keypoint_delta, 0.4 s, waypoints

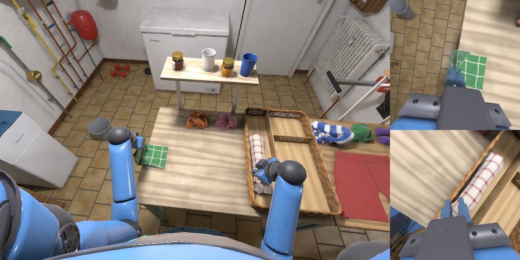R 263 685 283, -10 91 41, 73 -21 65, 18. L -270 709 418, 0 93 38, 99 5 -10, 3. Base. Head 6 54. Camera 818, 0 81 58, 100 0 0

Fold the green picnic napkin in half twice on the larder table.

R500500500 L551512495456499505449487506 B500500500
